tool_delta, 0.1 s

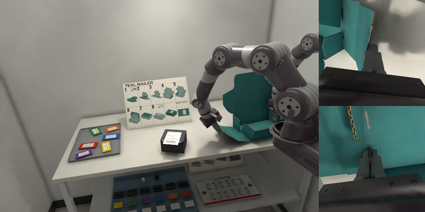R 640 623 1076, 0 99 -11, -96 -3 -26, 6. L 263 590 945, 47 87 13, -84 49 -24, 0. Base. Camera 659, -4 41 91, 100 9 0

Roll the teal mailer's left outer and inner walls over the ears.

R501502501503501499494 L499462491502501500501 B500500500
